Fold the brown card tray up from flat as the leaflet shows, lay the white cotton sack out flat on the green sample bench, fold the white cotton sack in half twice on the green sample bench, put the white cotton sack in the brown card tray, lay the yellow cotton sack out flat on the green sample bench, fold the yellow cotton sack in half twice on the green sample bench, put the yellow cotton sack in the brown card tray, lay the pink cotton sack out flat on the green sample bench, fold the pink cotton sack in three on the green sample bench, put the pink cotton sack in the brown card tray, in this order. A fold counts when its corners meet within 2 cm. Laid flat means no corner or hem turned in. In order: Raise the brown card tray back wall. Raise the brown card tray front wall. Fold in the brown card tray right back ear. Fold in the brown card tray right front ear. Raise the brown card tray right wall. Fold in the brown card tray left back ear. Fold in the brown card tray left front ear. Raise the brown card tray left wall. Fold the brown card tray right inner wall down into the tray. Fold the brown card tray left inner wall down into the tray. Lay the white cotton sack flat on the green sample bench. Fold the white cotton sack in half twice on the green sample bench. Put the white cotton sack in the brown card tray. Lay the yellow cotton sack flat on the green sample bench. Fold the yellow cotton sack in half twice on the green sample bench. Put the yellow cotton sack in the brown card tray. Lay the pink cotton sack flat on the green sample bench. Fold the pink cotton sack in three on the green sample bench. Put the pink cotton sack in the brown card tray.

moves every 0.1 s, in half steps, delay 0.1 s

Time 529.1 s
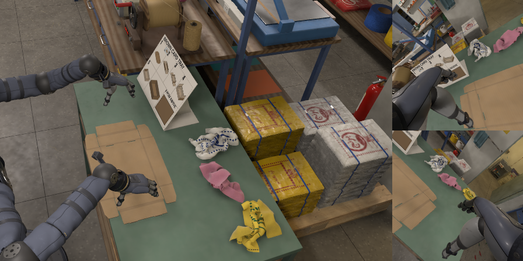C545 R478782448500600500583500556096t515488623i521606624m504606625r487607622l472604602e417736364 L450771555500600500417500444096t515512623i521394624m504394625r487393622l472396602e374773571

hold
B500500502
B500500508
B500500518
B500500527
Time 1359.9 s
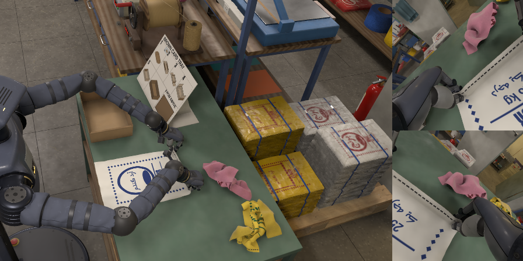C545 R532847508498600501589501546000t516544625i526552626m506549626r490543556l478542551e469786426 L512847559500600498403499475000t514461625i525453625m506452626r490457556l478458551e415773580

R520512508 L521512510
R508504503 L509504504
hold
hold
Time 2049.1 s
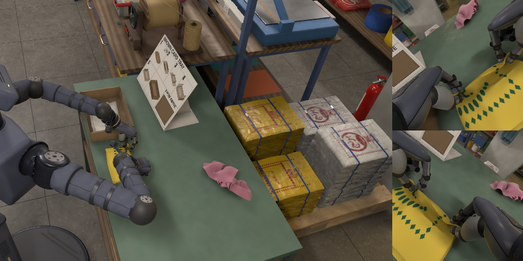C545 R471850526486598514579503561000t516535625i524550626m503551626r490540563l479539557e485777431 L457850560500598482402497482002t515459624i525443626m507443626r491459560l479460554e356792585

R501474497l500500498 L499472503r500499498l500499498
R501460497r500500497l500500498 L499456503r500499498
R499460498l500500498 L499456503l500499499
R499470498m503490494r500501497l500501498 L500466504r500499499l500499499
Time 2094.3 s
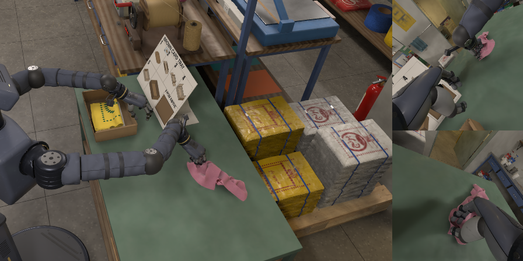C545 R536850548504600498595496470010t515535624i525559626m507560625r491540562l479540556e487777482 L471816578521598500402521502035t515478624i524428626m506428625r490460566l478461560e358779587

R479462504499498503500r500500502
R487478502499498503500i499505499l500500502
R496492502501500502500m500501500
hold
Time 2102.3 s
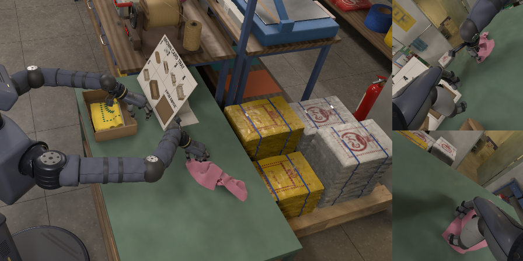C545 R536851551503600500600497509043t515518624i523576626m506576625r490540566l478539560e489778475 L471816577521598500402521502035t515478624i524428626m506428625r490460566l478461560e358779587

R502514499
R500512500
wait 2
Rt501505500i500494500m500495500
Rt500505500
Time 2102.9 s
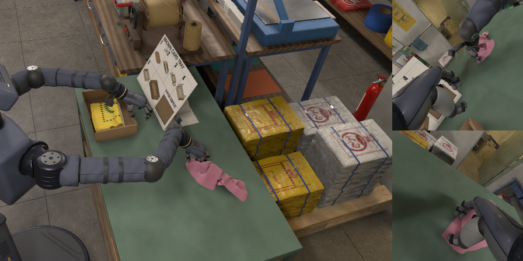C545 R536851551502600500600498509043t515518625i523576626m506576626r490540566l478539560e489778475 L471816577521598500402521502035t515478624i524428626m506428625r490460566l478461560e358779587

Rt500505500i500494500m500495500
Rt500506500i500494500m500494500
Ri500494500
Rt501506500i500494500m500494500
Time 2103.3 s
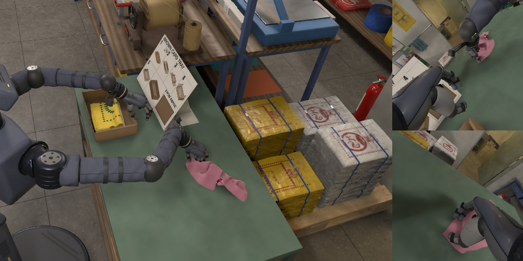C545 R536851552502600500600498509031t514522625i523567626m506568626r490540566l478539560e489778475 L471816577521598500402521502035t515478624i524428626m506428625r490460566l478461560e358779587

Rt501506500i500494500m500494500
Rt501506500i500494500m500494500
Rt501506500i500494500m500494500
Rt500506500i500493500m500494500
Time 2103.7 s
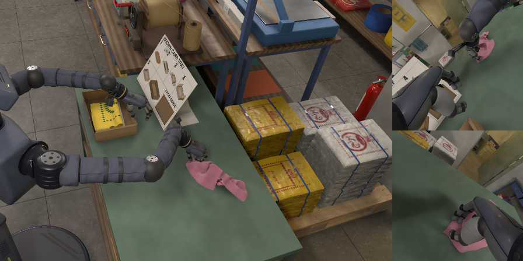C545 R536851552502600500600498509018t515528625i524560626m506561626r490540566l478539560e489778475 L471816577521598500402521502035t515478624i524428626m506428625r490460566l478461560e358779587

R503514496t500506500i500493500m500494500
Rt500506499i500493499m500494499
Rt500507499i500493498m500494499
Rt500506500i500494499m500494500
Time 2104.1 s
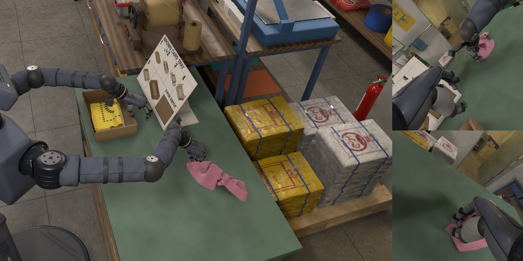C545 R536851551502600500600498509003t515534624i524551626m507554625r490540566l478539560e489778475 L471816577521598500402521502035t515478624i524428626m506428625r490460566l478461560e358779587

Rm500495500
Rt501504500m500495500
R501514497t501506500
Rt500507500
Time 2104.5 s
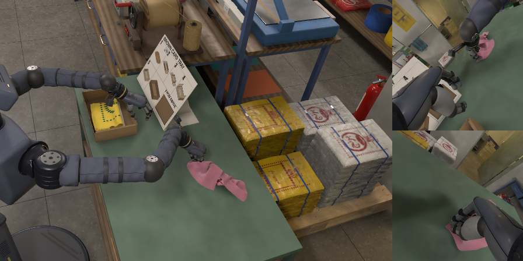C545 R536851551503600500600497509000t515538625i524548625m507548626r490540566l478539560e489778475 L471816577521598500402521502035t515478624i524428626m506428625r490460566l478461560e358779587

Rt500507500
Rt501507499i499501500
Rt501508497i499498499m499496498r500500499l500500499
R503512496i499497499m499498498
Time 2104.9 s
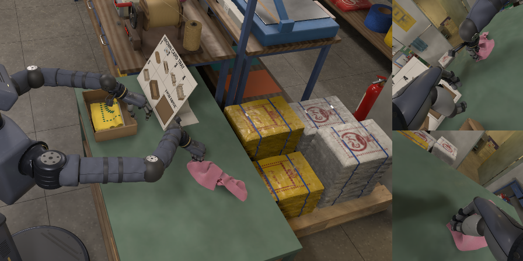C545 R536851551503600500600497509000t514541626i524549625m507548626r490540566l478539560e489778475 L471816577521598500402521502035t515478624i524428626m506428625r490460566l478461560e358779587

R501502497497502499500t501495500i501508502m500510501
R495484491497506499500t500478500i502523502m501522501r500500501
R484454481500514500500t500472500i501528501m501531500r500500501l501500500
R477434473500520500500t500476499i499521499m500523499
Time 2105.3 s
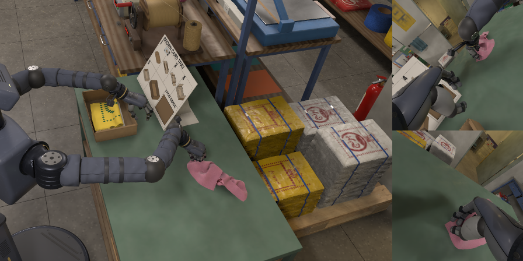C545 R535848550503600499600497506018t515530626i526563627m507563627r490540566l478539559e489778474 L471817578521598499402521502035t515478624i524428626m506428625r490460566l478461560e358779587

R475438472500520500500i498514498m499514499
R481458480500516500500
R493482490
R499496498
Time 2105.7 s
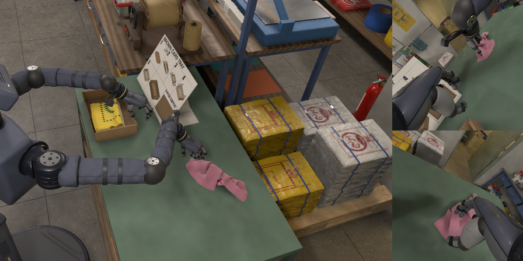C545 R531837545503600499600497493055t515512625i524582625m506582626r490540566l479539559e490774469 L471816577521598500402521502035t515478624i524428626m506428625r490460566l478461560e358779587

Rt500499500
hold
hold
R505500479500490500500 L506502495498502501500
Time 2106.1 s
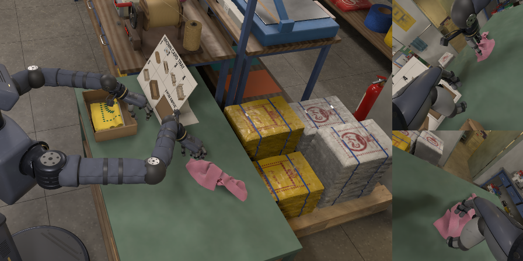C545 R531837545503600499600497493056t515511625i524583625m506582626r490540566l479539559e490773469 L471816578521598500402521502035t515478624i524428626m506428625r490460566l478461560e358779587

R513498455500478500500 L515504486499506503500
R520498425500464500500 L523504475501508502500e525496483
R524496407500452500500 L528502468501510502500e532484479
R526496397501448502500 L531504468501512502500e534488474
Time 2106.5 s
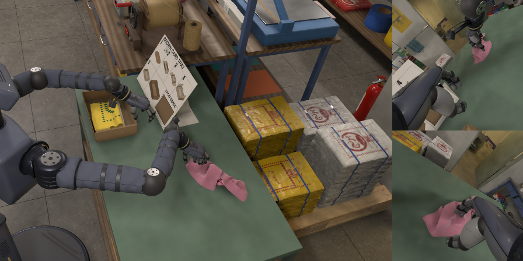C545 R534837534503600499599497513056t515511625i524583625m506582626r490540566l479539559e491773456 L475817574520598498402520506035t515478624i524428626m506428625r490460566l478461560e361779584

R524496398501448502500 L532506470501512502500
R525496400502448499500 L530506471501510502500
R525496404500450500500 L528506472499510503500e535496467
R520496420500460500500 L524504477499510503500e529492469
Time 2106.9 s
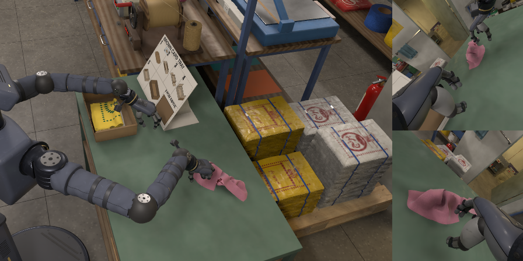C545 R539836511503600501586497550056t515511625i524583625m506582626r490540566l479539559e485771429 L481818567518598497403518515035t515478624i524428626m506428625r490460566l478461560e369778578

R516496443502470499500 L519502484e524494477
R508498471500484500500 L508502494502502499500e509496491
R503500492 Le500498500
L498500501
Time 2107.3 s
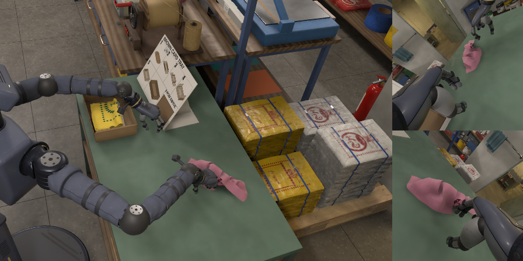C545 R542835501503600502576497565056t515511625i524583625m506582626r490540566l479539559e480770419 L485819564517599496403517519035t515478624i524428626m506428625r490460566l478461560e374776573

hold
R500500500500498500500t500496500i500504500m500504500
R505502509500490500500t500494500i500506500m500506500
R511504521500478500500
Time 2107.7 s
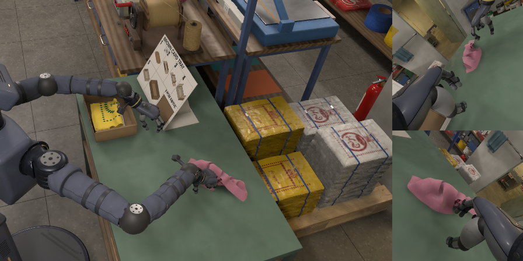C545 R542836501503600501575497566060t515509625i524585625m506584626r490540566l479539559e480770419 L485819564517598497403517519035t515478624i524428626m506428625r490460566l478461560e374776573

R518508536499464498500 L499500503
R524510544499454498500
R528512546499450498500
R529510548501450497500
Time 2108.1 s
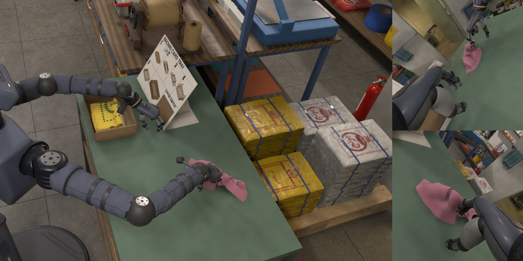C545 R547837509503600501553497585068t515505625i524588625m506588626r490540566l479539559e484771426 L485819564517598497403517519035t515478624i524428626m506428625r490460566l478461560e374776573

R527510549501450497500
R526510547500450496500
R522514543500456496500e516520588
R517520534499464498500e509520588
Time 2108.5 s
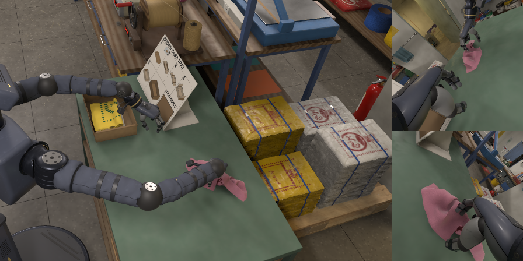C545 R553840520504600503519496598068t515505625i524588625m506588626r490540566l479539559e489775443 L485819564517598497403517519035t515478624i524428626m506428625r490460566l478461560e374776573

R510524520499480498500
R503534505
R501536497502498499500
R501536497
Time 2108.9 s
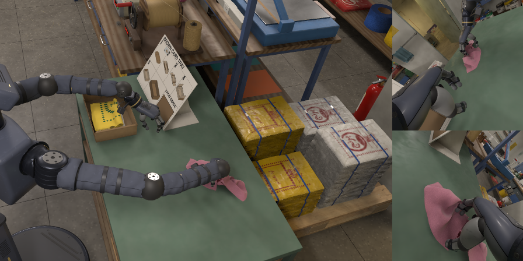C545 R555846523504600503506497600068t515505625i524588625m506588626r490540566l479539559e490779456 L485819564517598497403517519035t515478624i524428626m506428625r490460566l478461560e374776573

R499530498
R500522500
R501516497
hold
